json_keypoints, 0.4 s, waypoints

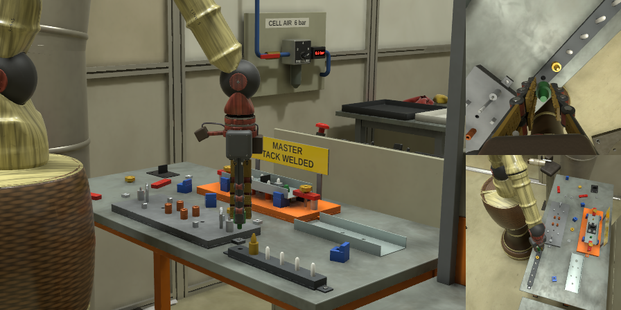R 445 -269 96, 0 0 -100, -53 -85 0, 25. Base. Camera -264 -1592 530, 45 87 -20, 89 -46 0
{"arm": {"points": [444.5, -268.6, 216.0, 456.5, -250.1, 96.0, 432.8, -287.8, 96.1]}, "base": [0.0, 0.0, 0.000]}

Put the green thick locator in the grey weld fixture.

{"arm": {"points": [454.0, -122.5, 222.9, 469.1, -110.6, 102.9, 438.3, -134.3, 103.0]}}
